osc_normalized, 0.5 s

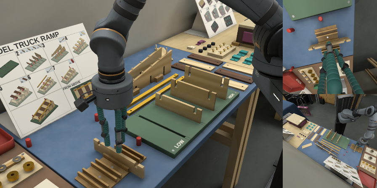R 553 80 66, -1 -1 -100, -99 17 1, 34. Base. Camera 487 691 572, -1 -87 -50, -100 1 0

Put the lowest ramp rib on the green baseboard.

[0.010, 0.008, -0.014, 0.000, 0.000, 0.000, 0.47, 0.000, 0.000, 0.000]
